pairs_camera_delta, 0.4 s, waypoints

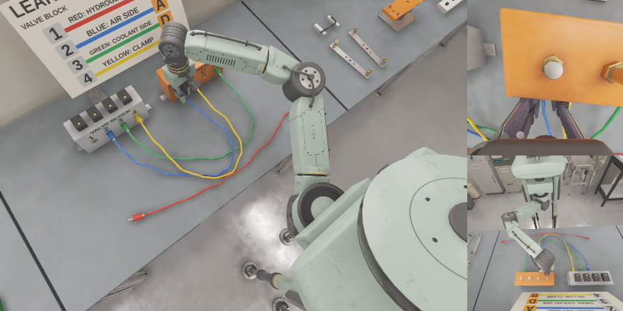R -169 -212 957, -6 34 94, 72 -64 28, 17. Base. Camera 902, 7 -33 -94

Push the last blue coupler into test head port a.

position x=+0 y=+0 z=+0 rotation rx=+0.6 ry=-0.1 rz=+0.1 grip=+15
